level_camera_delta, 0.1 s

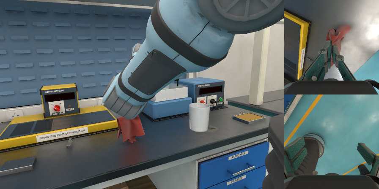R 833 155 411, 0 100 0, 93 0 -37, 120. L -55 213 669, -24 94 24, 67 34 -66, 2. Camera 339, -1 21 98, 100 4 0

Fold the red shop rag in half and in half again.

R500500500 L495501505512502513498
